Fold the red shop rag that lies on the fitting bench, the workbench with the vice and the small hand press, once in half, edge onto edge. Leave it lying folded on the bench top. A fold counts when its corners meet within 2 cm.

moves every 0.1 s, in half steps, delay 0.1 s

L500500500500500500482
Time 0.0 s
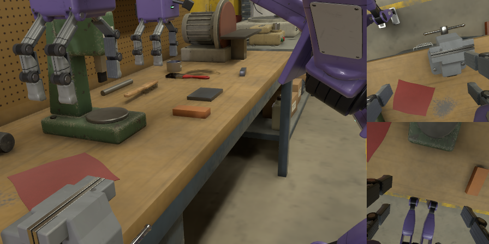C520 R481542488500600500543500590128e542494545 L459531379500600500457500410128e531485339

L492506512500510500500
L479514534500524500500
L469522549500536500500
L464526556500544500500e453506528
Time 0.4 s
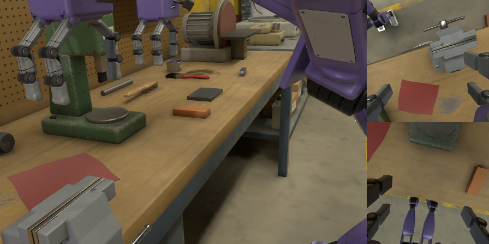C520 R481541488500600500543500590128e542494545 L456533384500600499446500416126e527487339

L461530561501548501500e465482545
L460534567501552501500e465476555
L456540571501558501500e462478563
L451548575501566501500e459482568
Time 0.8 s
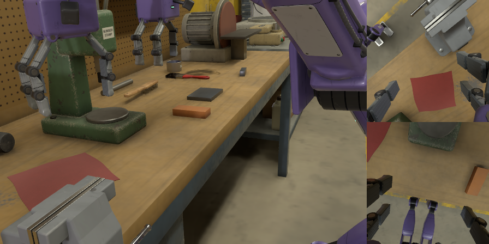C520 R481541488500600500543500590128e542494545 L449539395501600499422500437110e517485349

L451556578501572501500e455494569
L451564578503574503500e448514562
L454568572504574502500e447528555
L458572567504574502500e452534548
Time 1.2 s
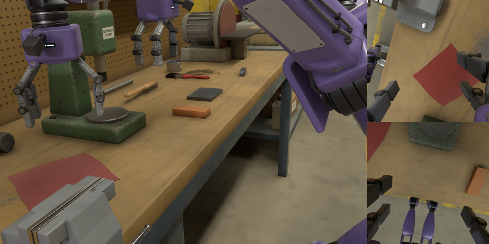C520 R481542488500600500543500590128e542494545 L438551412501600499401501486110e507484364

L462574563503572503500e452542545
L465576557503570503500e456546541
L469574549501566501500e462546539
L473570542501560501500e468544533
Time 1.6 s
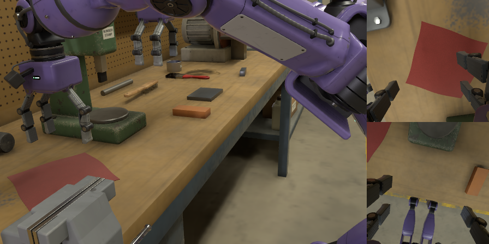C520 R481542488500600500543500590128e542494545 L430568425501600500408501540110e496493375

L478566535503554503500e474538528
L483558529503546503500e479534524
L486546520500536503500e484524525
L494526511500520503500
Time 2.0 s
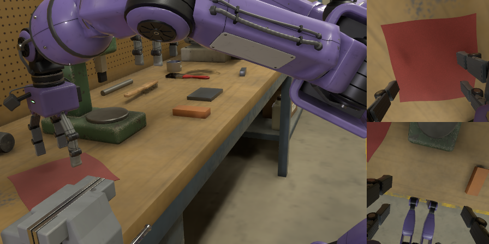C520 R481542488500600500543500590128e542494545 L424583434501600500434501575110e489502383

L497506505501506501500
hold
hold
L500502500
L499506499
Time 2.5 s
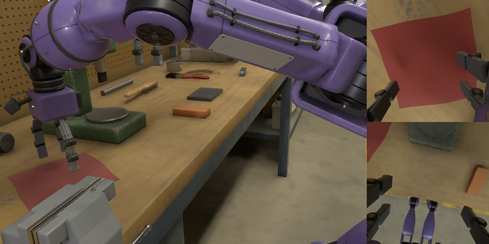C520 R481541488500600500543500590128e542494545 L424585434500600500439500579110e488504385

L499508499500502500500
L497510497
L496510498
L496510498500502500500
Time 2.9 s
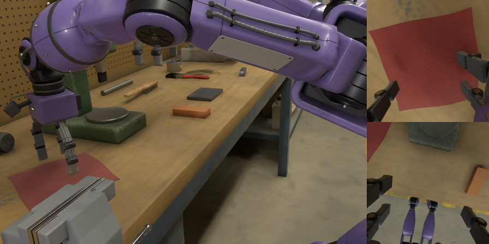C520 R481542488500600500543500590128e542494545 L423587434500600500439500580110e488504385

L497510500
L497510497
L497512497500502500500
L496512498
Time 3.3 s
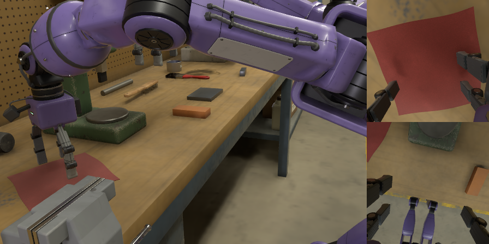C520 R481542488500600500543500590128e542494545 L423589434500600500440500580110e488505385

L497510500
L500510500
L500512500
L500512500
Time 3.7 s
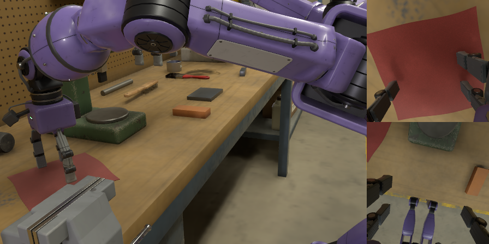C520 R481542488500600500543500590128e542494545 L422592433500600500441500581110e487506385

L500510500
L500510500
L500512500
L500512500e498512494
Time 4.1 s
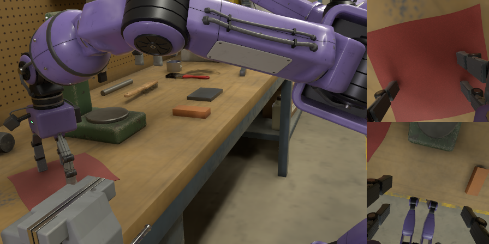C520 R481542488500600500543500590128e542494545 L422594433500600500441500581110e487507386

L500510500
L499512499
L500500500
hold
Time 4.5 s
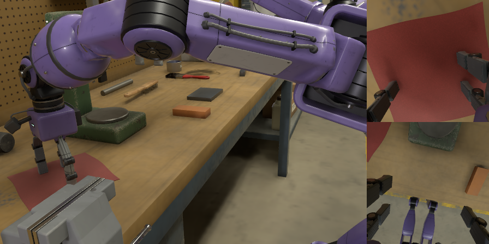C520 R481541488500600500543500590128e542494545 L422595433500600500441500581110e486509385

hold
hold
hold
hold
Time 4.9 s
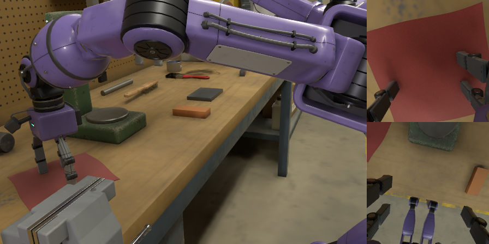C520 R481542488500600500543500590128e542494545 L422595434500600500441500581110e486509385

R499508499500484500460 L499504499
R499516499500468500460 L503506500
R499524496500462500460 L517506504
R498528494500462500500 L532506506
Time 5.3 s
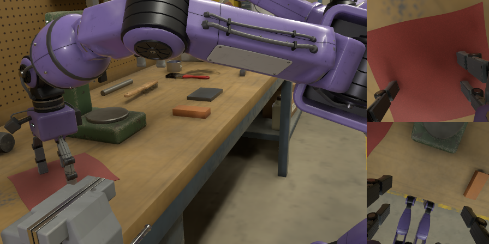C520 R481543488500600500535500594128e541495545 L422595433500600500441500581110e486509385

R496532490500462500460 L549506510500498500500
R497534487500462500460 L559506512
R495536483500464500474e488516495 L566506514
R494538478500464500500 L569506514499498499500
